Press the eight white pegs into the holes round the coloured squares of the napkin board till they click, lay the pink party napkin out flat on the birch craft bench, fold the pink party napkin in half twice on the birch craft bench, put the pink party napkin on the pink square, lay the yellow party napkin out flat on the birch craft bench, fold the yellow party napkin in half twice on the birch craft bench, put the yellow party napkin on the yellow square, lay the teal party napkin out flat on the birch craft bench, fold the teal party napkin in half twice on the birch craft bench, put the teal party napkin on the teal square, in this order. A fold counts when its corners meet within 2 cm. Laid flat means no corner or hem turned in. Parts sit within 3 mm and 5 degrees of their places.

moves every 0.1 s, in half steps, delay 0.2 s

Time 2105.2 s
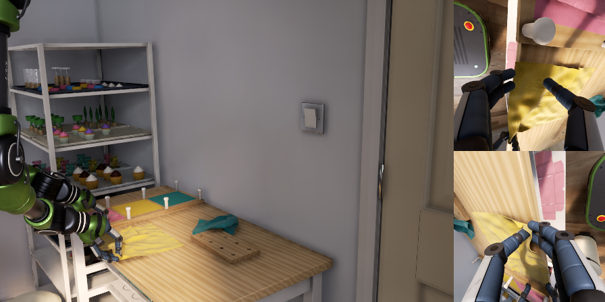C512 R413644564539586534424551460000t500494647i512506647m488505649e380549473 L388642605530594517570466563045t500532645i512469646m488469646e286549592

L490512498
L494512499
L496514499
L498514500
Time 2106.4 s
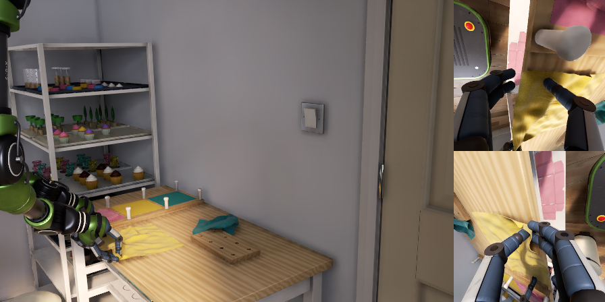C512 R413644564539586534424551460000t500494647i512506647m488505649e380549473 L386649604531594516570466563045t500532645i512469646m488469646e288550592

hold
hold
hold
L500502500
L500504500
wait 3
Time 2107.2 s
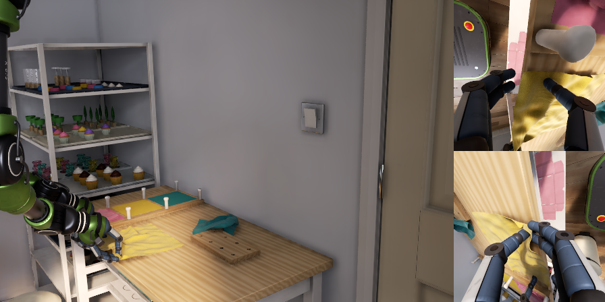C512 R413644564539585534424551460000t500494647i512506647m488505649e380549473 L386649605531594516570466563045t500532645i512469646m488469646e289550592

L498504500500500500500t500499500i500501500m500501500
L498504500502500498500t500489497i500508498m500509498
L498504500503500496500t500499500i500501500m500501500
L498504500505500495500t500486497i500510498m500510498
L498504500505498493500t500501501i500499501m500499501
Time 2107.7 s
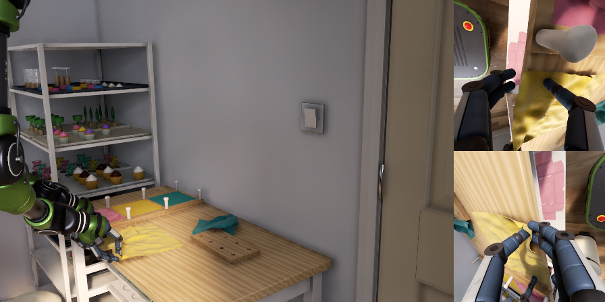C512 R413644564539585534424551460000t500494647i512506647m488505649e380549473 L386649605531593517570465563043t500531645i512471646m488471646e289550592

L498504500506498491500t500497500i500502500m500503500
L496506499506500491500t500492498i500505499m500506499
L498504500508500489500t500492499i500506499
L498504500508500489500t500495500i500504500m500504500
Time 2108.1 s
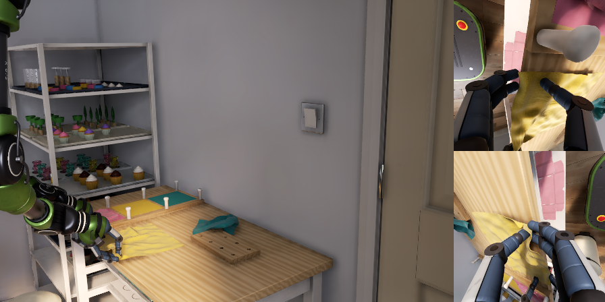C512 R413644564539585534424551460000t500494647i512506647m488505648e380549473 L386649605535591520568460562034t500526644i512475646m488475646e289550593

L498504500508500491500t500498501
L496506499506500491500t500500501m500500501
L498506500506498491500
L498504500506498491500
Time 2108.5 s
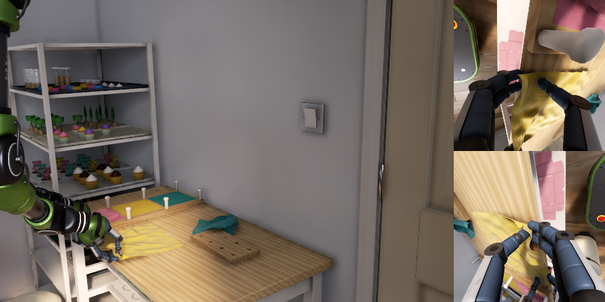C512 R413644564539585534424551460000t500494647i512506647m488505648e380549473 L386649605541588524565453560025t500522644i512480645m488480645e290550594

L498504500508498491500t500500501i500499501m500500501
L498504500508500491500t500501501
L498504500506500491500
hold
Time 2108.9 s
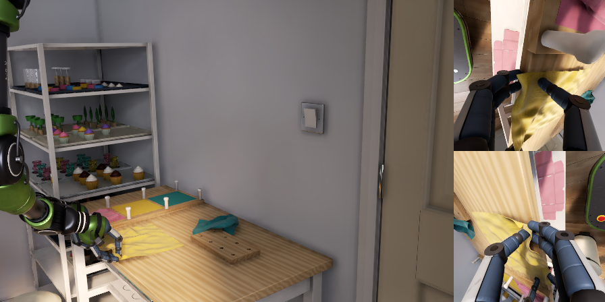C512 R413644564539585534424551460000t500494647i512506647m488505648e380549473 L386650605545585528562448558026t500523645i512480646m488480646e291551595

Lt500499500i500501500
hold
hold
hold
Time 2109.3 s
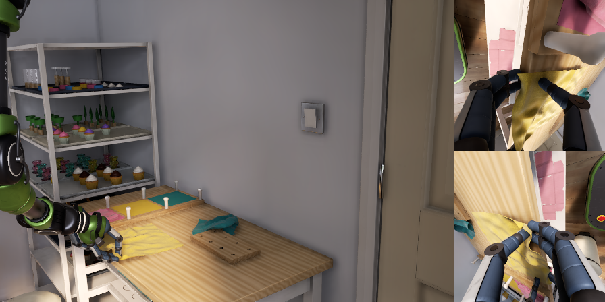C512 R413644564539585534424551460000t500494647i512506647m488505648e380549473 L386650605548582530560444557027t500524645i512479646m488479647e293551596

hold
L500502500500500502500t500499500i500499500
L498502498497500504500t500502500i500496500m500497500
L498504498495500507500t500506500i500492500m500493500
L496504497494500509500t500507500i500491500m500491500
L496502497494500509500t500506500
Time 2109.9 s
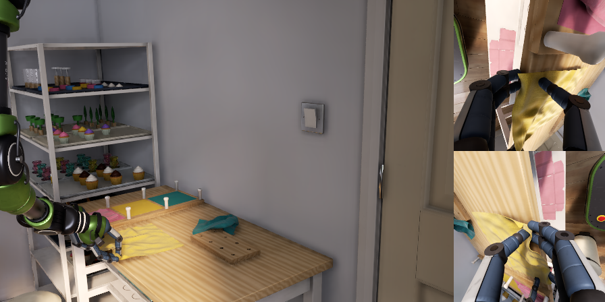C512 R413644564539585534424551460000t500494647i512506647m488505648e380549473 L386650604548583530560445557029t500525645i512478646m488478647e292551596

L497500495495500507500t500505500
Li500499500
hold
L498500500500500502500t500499500
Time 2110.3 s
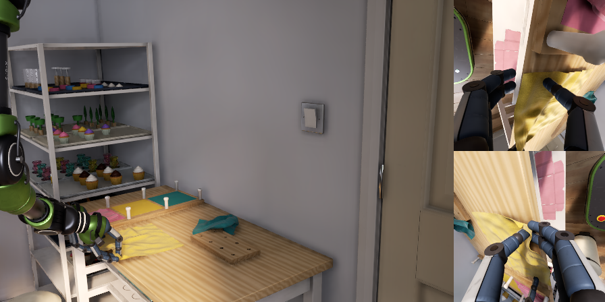C512 R413644564539586534424551460000t500494647i512506647m488505648e380549473 L385650604544586527563449559044t500532645i512470646m488470647e291551595

hold
hold
hold
Lt500499500
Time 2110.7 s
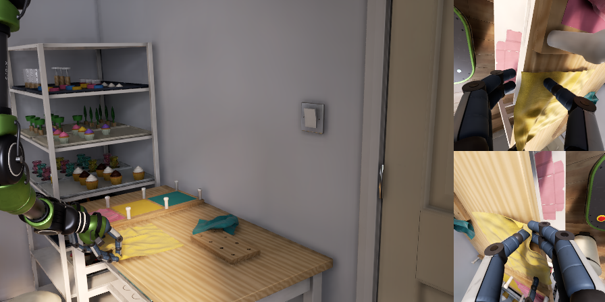C512 R413644564539586534424551460000t500494647i512506647m488505648e380549473 L385650604543586527563450559045t500532645i512470646m488470647e291550595

hold
R498494500
R498488500502500500500 Lt500499500
R498482500
R498478500502500502500
R496476501502500502500 Lt500498500
R496474501504500503500
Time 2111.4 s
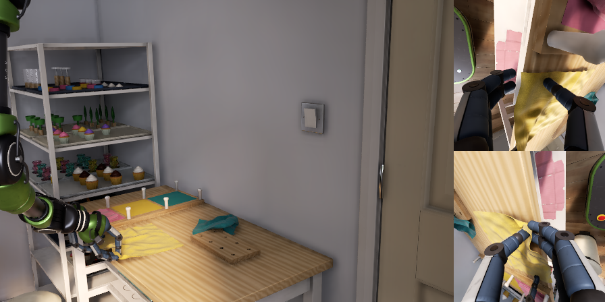C512 R413643564539585535424551460000t500494647i512506647m488505648e380549472 L385650604543586527563450559044t500532645i512470646m488470647e291550595

R498474502
R498476500504500503500
R498476500
R498476498504500501500
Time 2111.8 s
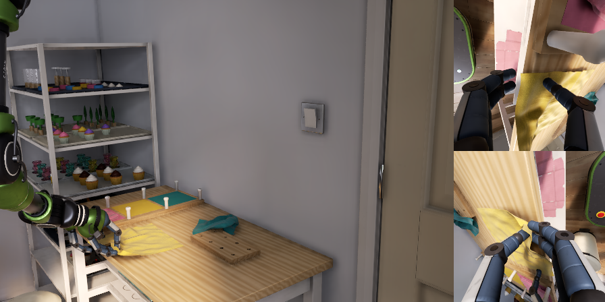C512 R412638564537585536423550461000t500494647i512506647m488505648e380548469 L385650604543586527563450559044t500531645i512470646m488470647e291550595

R498480500
R498486498502500500500
R500490500
hold
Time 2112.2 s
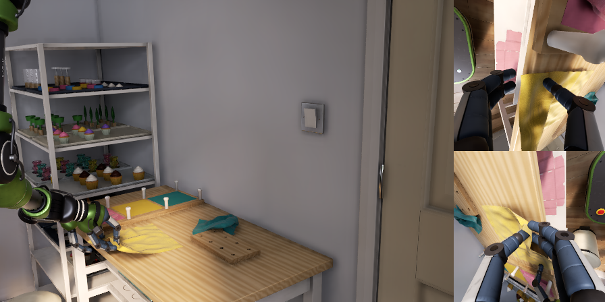C512 R412635564537585537422550462000t500494647i512506647m488505648e380547466 L385650604543586527563450559044t500531645i512470646m488470647e291550595

Lt500498501
hold
hold
Lt500499500
hold
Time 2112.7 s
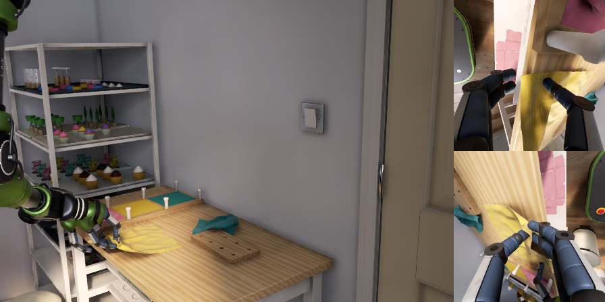C512 R412633564536585538422550462000t500494647i512506647m488505649e380546465 L385650604543586527563450559044t500531646i512470646m488470647e291550595

hold
Lt500499499
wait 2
L500500500t500495500i500504500m500505500
L500498502500500498500i500505500m500506500
hold
L500498502501500496500t500494500i500505500m500506500
L500498502t500494500i500505500
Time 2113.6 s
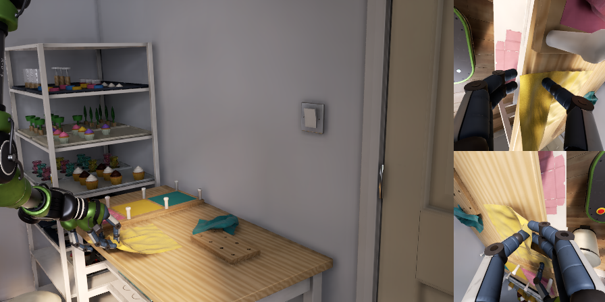C512 R412634564536585538422550462000t500494647i512506647m488505649e380546465 L385650604543586527563450559038t500529646i512473646m488474647e291550595

L500498502503500496500t500497500i500501500m500501500
Lt500491497i500506499m500507498
Lt500497499i500501500m500501499
Lt500491497i500506498m500507498
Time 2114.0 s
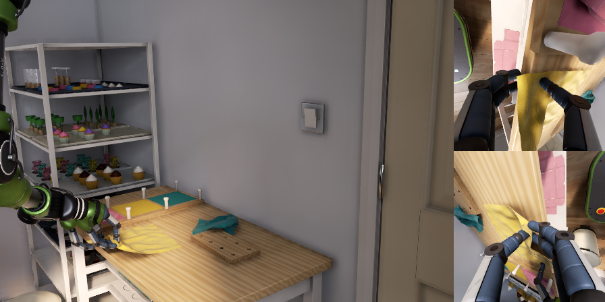C512 R412634564536585538422550462000t500494647i512506647m488505649e380546465 L385650604545585528562448558030t500525646i512477646m488478647e291550596

Lt500486495i500510497m500510497
Lt500484494i500511496m500512496
Lt500504502i500496502m500495502
Lt500508504i500492503m500493502
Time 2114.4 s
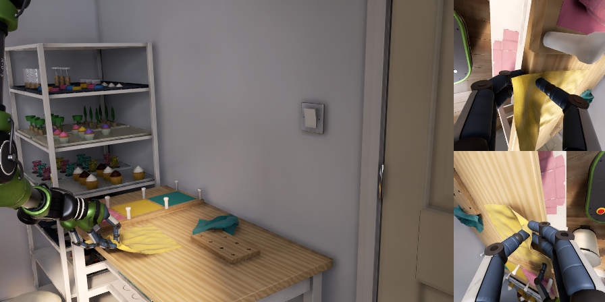C512 R412633564536585538422550462000t500494647i512506647m488505649e380546465 L385649604545585528562447558015t500517643i512485644m488484645e291550596

Lt500511505i500490503m500491502
Lt500508503i500496501m500496501
Li500499500m500499500
Lm500501500
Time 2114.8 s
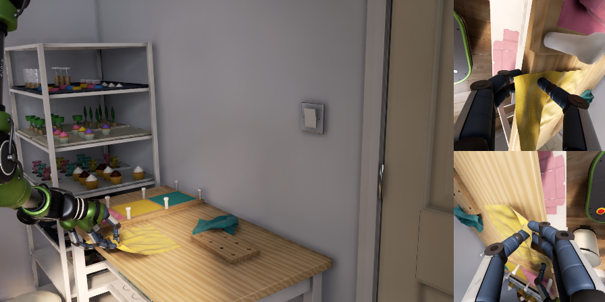C512 R412634564536585538422550462000t500494647i512506647m488505649e380546465 L385649604545585528562447558027t500523646i512479647m488478647e291550596

Lt500500501
Lt500499500
Lt500498500
Lt500497499
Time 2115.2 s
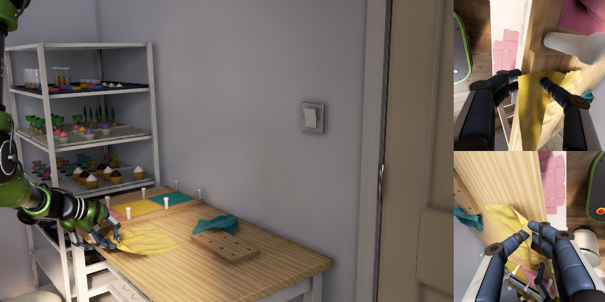C512 R412633564536585538422550462000t500494647i512506647m488505649e380546465 L385650604545585528562447558031t500526647i512479647m488478647e291550596

Lt500496499
hold
Lt500496499
Lt500496498
Lt500496498
Lt500496499
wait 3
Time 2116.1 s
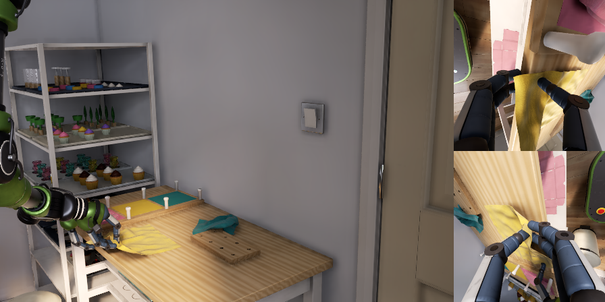C512 R412634564536585538422550462000t500494647i512506647m488505649e380546465 L385649604545585528562447558026t500522645i512479647m488479647e291550596

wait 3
R500502500 L498500498t500498500i500501500m500501500
R500506500 L498498498
R500508500 L497494495
R498510500 L497492495
R498512500 L499490496
R498512500 L499488496t500501500
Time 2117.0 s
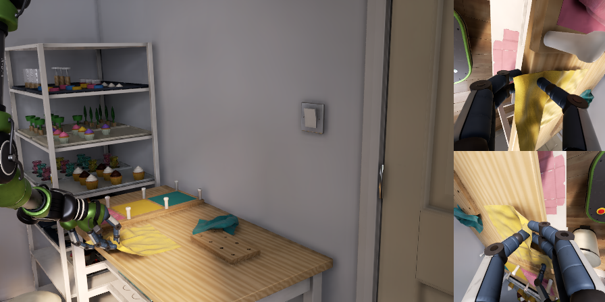C512 R412634564536585538422550462000t500494647i512506647m488505649e380546466 L385649604545585528562447558024t500521645i512479646m488479647e291550596

R500512500 L501486496
R500512500 L499486496
R500510500 L499486496
R498510500 L499486496
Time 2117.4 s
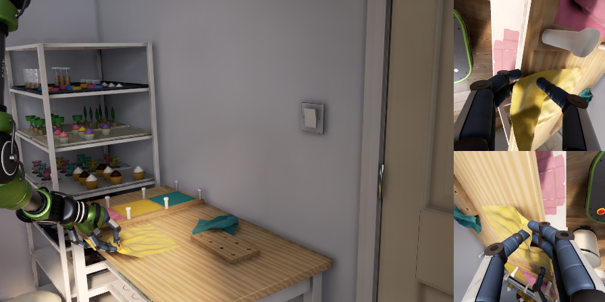C512 R412636564536585538422550462000t500494647i512506647m488505649e380547467 L385647603545585528562448558024t500521645i512479646m488480647e289550597

R498508500 L499488496
R498506500 L498492498
hold
hold
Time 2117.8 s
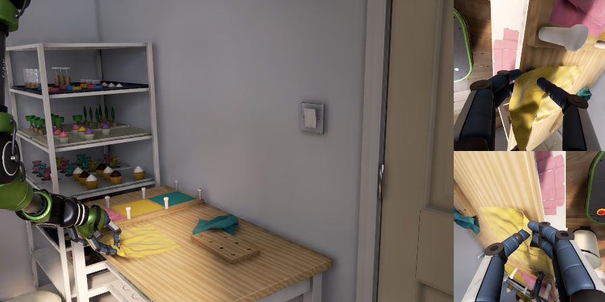C512 R412638564536585538422550462000t500494647i512506647m488505649e380547468 L385645602545585528562448558025t500521645i512479646m488480647e288550598

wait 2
L500498498
hold
L502498498
L504500499
L505500497
L505500497
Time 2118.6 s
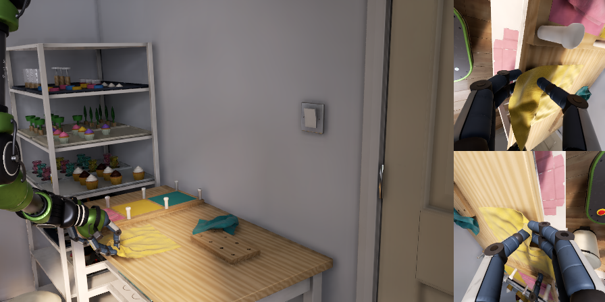C512 R412639564536585538422550462000t500494647i512506647m488505649e380547468 L385644602545585528562448558025t500521645i512479646m488480647e288549598

L503500496
hold
L500500498
hold
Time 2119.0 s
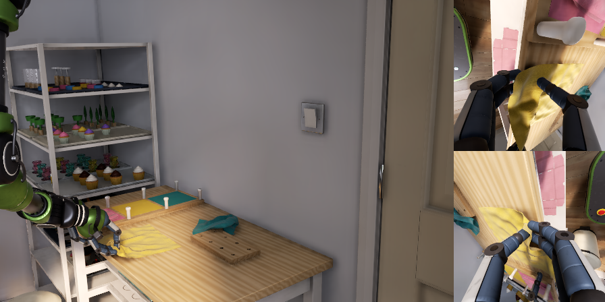C512 R412639564536585538422550462000t500494647i512506647m488505649e380547468 L386644602545585528562448558025t500521645i512479646m488480647e289550598

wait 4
Lt500495500i500505500m500505500
hold
Lt500495500i500505500m500505500
Lt500495500i500505500m500505500
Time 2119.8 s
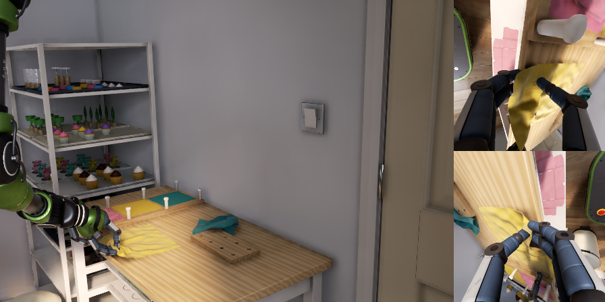C512 R412639564536585538422550462000t500494647i512506647m488505649e380547468 L386645602545585528562448558021t500519645i512481647m488481647e289550598

Lt500495500i500505500m500505500
Lt500495500i500505500m500505500
Lt500495500i500505500m500505500
Lt500495500i500505500m500505500
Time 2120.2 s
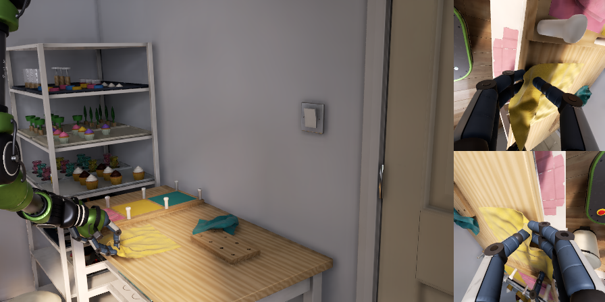C512 R412639564536585538422550462000t500494647i512506647m488505649e380547468 L386645602545585528562448558009t500513645i512487647m488487647e289550598

Lt500495500i500505500m500505500
Lt500495500i500505500m500506500
Lt500495500i500505500m500506500
Lt500495500i500505500m500506500
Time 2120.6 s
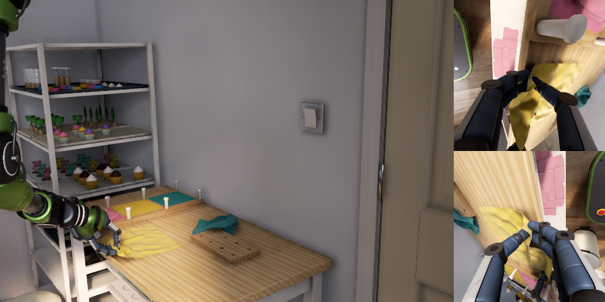C512 R412639564536585538422550462000t500494647i512506647m488505649e380547468 L386645602545585528562448558000t500508646i512492647m488492647e289550598

Lt500494499i500506499m500506499
Lt500495498i500504498m500505498
Lt500490496i500508497m500509496
Lt500487494i500510496m500511495
Li500510496
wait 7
R504498501498498502500 L502492502498500502500
R508494502495498503500 L504486503497500504500
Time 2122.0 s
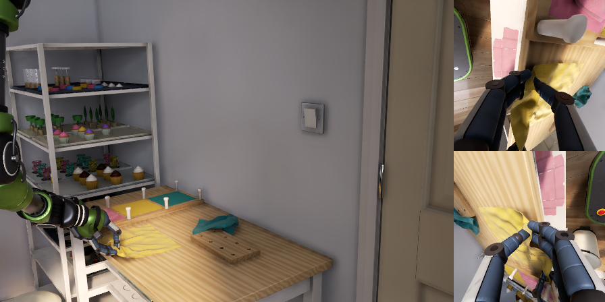C512 R412639564536585538422550462000t500494647i512506647m488505649e380547468 L386645602545585528562448558000t500506647i512495648m488495648e289550598

R510490502493500505500 L505476505495500507500
R512488502493500505500 L505470505494502509500
R514486503491500504500 L507466505494502509500
R516486503491498506500 L509466506492502509500
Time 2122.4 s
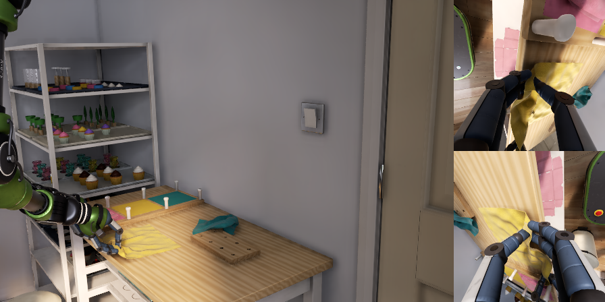C512 R413638564535587536422548460000t500494647i512506647m488505648e378547468 L387642602543586526563451559000t500506647i512495648m488495648e287549597

R518486503489498506500 L511466508492500509500
R520484504491498506500 L512466511492500509500
R521480506491500506500 L516466511494500509500
R521478506493500507500 L518468514494502509500
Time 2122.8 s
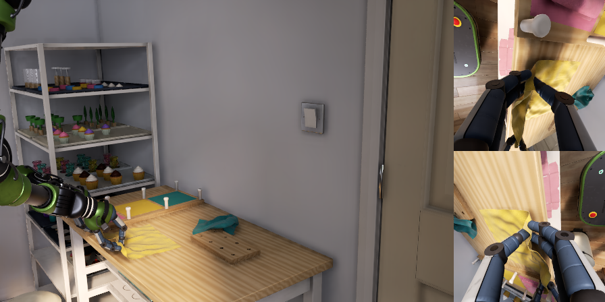C512 R416636565531590531420542457000t500494647i512506647m488505649e375547468 L388637603538590522566457561000t500506647i512495648m488495648e284548596

R523476509495500507500 L520472514494502509500
R525476509495498507500 L519474516495500507500
R524476511495498507500 L521476516495500507500
R524478511494500509500 L523478517495500507500
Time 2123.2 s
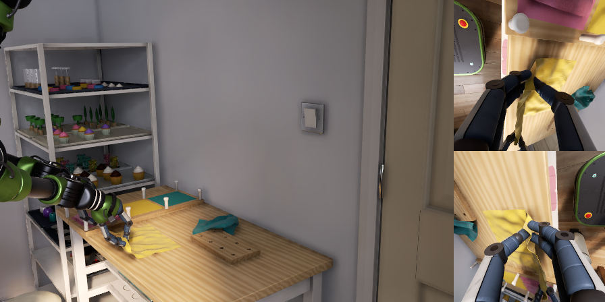C512 R420632566528592527419537455000t500494647i512506647m488505649e371547469 L391632606533592518569463562000t500506647i512495648m488495648e283548593

R526480513494500509500 L523480517494500509500
R526482513495500507500 L525482517494500509500
R527484516495500507500 L525486517495502507500
R529486518495500507500 L527486518495502507500
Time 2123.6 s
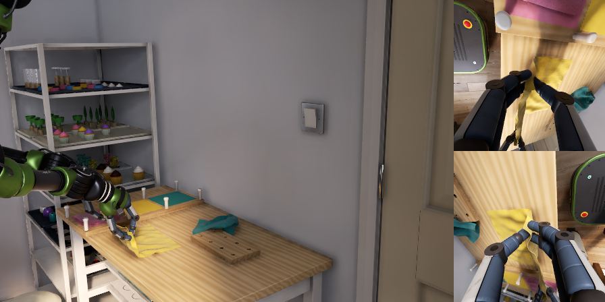C512 R424629568523594524417531453000t500494647i512506647m488505649e368548472 L395628608529594515571468563000t500506647i512495648m488495648e285549590

R529490518495500507500 L527488520495500507500
R529492520495498507500 L527490520495500507500
R529494520495498507500 L527492520495500507500
R529494520495500507500 L526496522495500507500
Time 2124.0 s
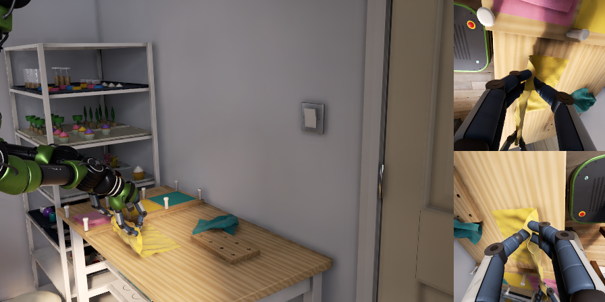C512 R429627571519596521416527452000t500494647i512506647m488505649e368549477 L399626611525596512572473564000t500506647i512495648m488495648e290550588

R529496518495500507500 L528498522495500507500
R529500516495500507500 L528502522496502507500
R527504516495500507500 L529504520496502507500
R527506520495498507500 L527506520495500507500
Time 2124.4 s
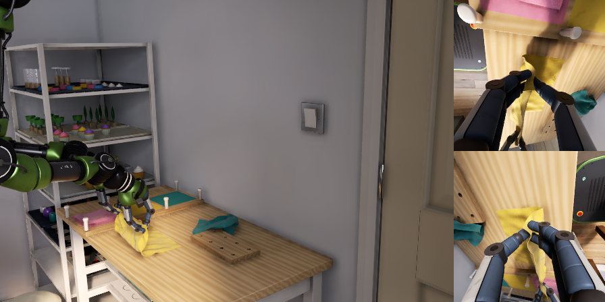C512 R433626574514597517415521451000t500494647i512506647m488505649e369551483 L404626615521597508573479565000t500506647i512495648m488495648e296552587

R527508520495498507500 L525508519495500507500
R526508522495500507500 L525506519495500507500
R525510519495500507500 L525510517495500507500
R525512519495500507500 L525512517495500507500
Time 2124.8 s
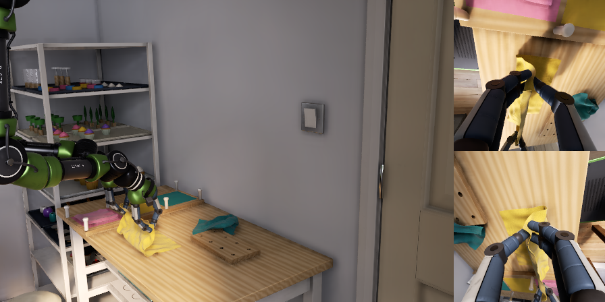C512 R438628578510598514415516450000t500494647i512506647m488505649e372552490 L408627619517598506574484565000t500506647i512495648m488495648e303553587

R523514517495500507500 L525516517496500507500
R524516515 L523516517497500505500
R522518514497500505500 L522518514497500505500
R520520514497500505500 L522520514495502505500
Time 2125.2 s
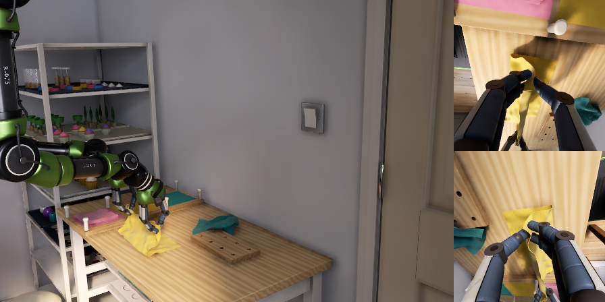C512 R442630581506599511414511450000t500494647i512506647m488505649e376553497 L413630622512599503575489565000t500506647i512495648m488495648e311553589

R518522514495500507500 L520522514495502507500
R518524514495498505500 L520524514
R518526514497500505500 L518524514497500505500
R518528512497500504500 L516526513
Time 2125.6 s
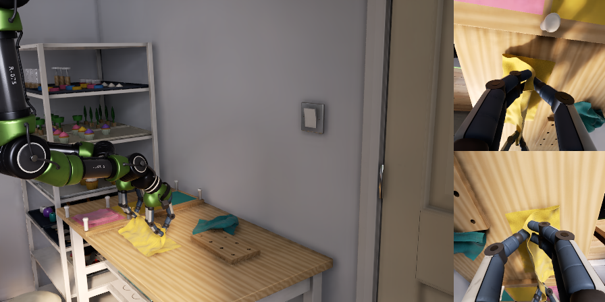C512 R446634583502600509414506449000t500494647i512506647m488505649e380553502 L416633624509600500576493565000t500506647i512495648m488495648e318553590

R516526511 L516524511497500504500
R514526511498500502500 L512526511
R511522508 L513520509
R509516506 L507518507
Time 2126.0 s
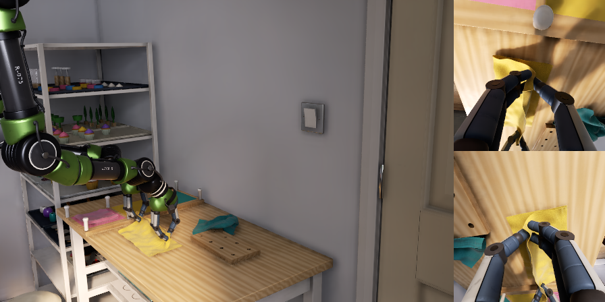C512 R449638586500600507414504449000t500494647i512506647m488505649e384553508 L419638626507600498576496565000t500506647i512495648m488495648e324552592

R505508503 L505510505500500500500
hold
hold
L498498498
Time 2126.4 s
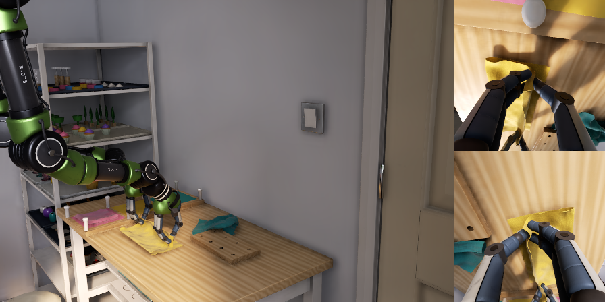C512 R451641587500600506414503449000t500494647i512506647m488505649e387552511 L421641628506600498576497565000t500506647i512495648m488495648e328552594

hold
hold
hold
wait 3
R500502500 L500502500
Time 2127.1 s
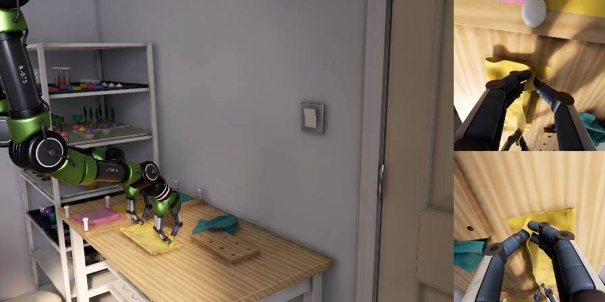C512 R451641587500600506414503449000t500494647i512506647m488505649e387552511 L421641628506600498576497565000t500506647i512495648m488495648e328552594

R502504500500500502500 L500504502
R504506503 L502508502500500502500
R505506503 L503510505
R505508503 L503510505
R504508503500500502500 L503510505
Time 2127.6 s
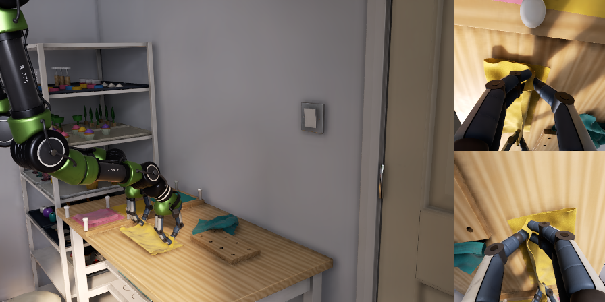C512 R451642587499600506414502449000t500494647i512506647m488505649e388552512 L421642628505600497576497565000t500506647i512495648m488495648e329552594

R504506501 L502508502
R502504500 L502508502500500502500
hold
R500500500
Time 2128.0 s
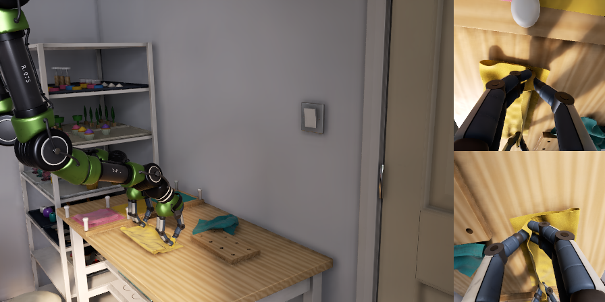C512 R452644588498600506414501449000t500494647i512506647m488505649e389552514 L422644629505600497576498565000t500506647i512495648m488495648e331551595

hold
hold
hold
hold
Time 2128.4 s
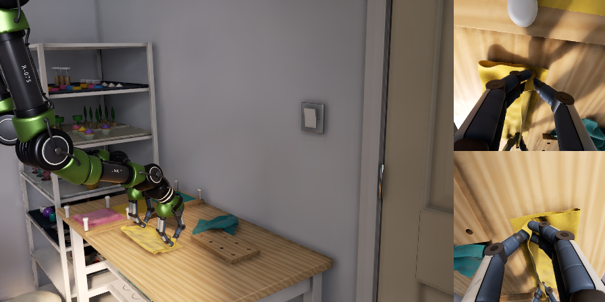C512 R452644588498600506414501449000t500494647i512506647m488505649e390552514 L422644629504600497576499565000t500506647i512495648m488495648e332551595

hold
R500498500t500510495i500495497m500492496 L500498500t500491495i500506496m500507496
R502498502t500496498i500507499m500505498 L502498502t500505498i500493499m500494499
R505498503498500500500t500480499i500519500m500519499 L505498505t500520499i500482499m500480499
R507498505t500475499i500523500m500523499 L507498507t500524500i500476500m500476500
R507498505t500478500i500519500m500521499 L509496508498500498500t500521500i500479500m500479500
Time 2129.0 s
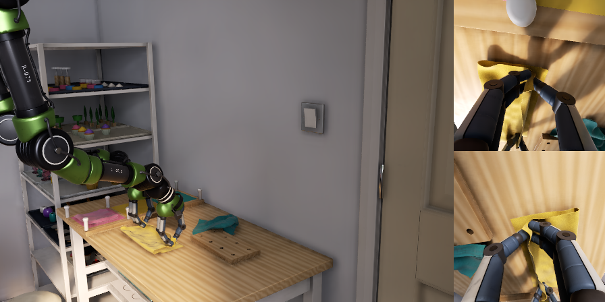C512 R452644588498600506414501449000t500493646i512508646m488507647e390552514 L422644629504600497576499565000t500507645i512493646m488493647e332551595

R507498505t500489499m500512499 L507496505i500488500
R507496505t500496500 L507496507
R507496505 L507496507
R507496505 L507494507
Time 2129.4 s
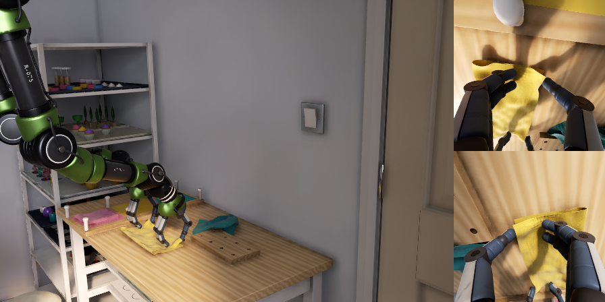C512 R454644589498600505414501449043t500469645i512529646m488529646e391551516 L424644631505600496576499565042t500531646i512471647m488471647e334551596

R507496505 L507494507
R507496504 L507496507
R505498503 L505498505
L504498503
